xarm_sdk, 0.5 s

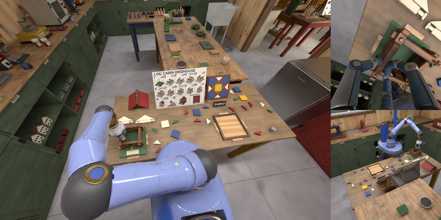R 311 376 111, -1 3 -100, 2 -100 -3, 9, tips 0 -18 145, 5 8 142, -5 8 142. Base. Head -8 55. Camera 11 141 769, 57 -8 -82, -14 -99 0
arm.set_servo_cartesian([310.8, 375.5, 111.1, -178.4, 0.5, 1.2])
arm.set_gripper_position(51)
arm.move_thumb(0.0, -17.8, 145.4)
arm.move_index(4.5, 8.1, 142.0)
arm.move_middle(-5.4, 8.0, 142.4)
base.move(0.0, 0.0, 0.0)
head.move(-8.0, 55.0)

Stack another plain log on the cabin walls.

arm.set_servo_cartesian([310.8, 375.7, 103.8, -178.4, 0.5, 1.2])
arm.set_gripper_position(63)
arm.move_thumb(0.0, -18.8, 145.4)
arm.move_index(5.9, 8.9, 142.2)
arm.move_middle(-6.8, 8.6, 142.6)
base.move(0.0, 0.1, 0.0)
head.move(-8.1, 55.0)
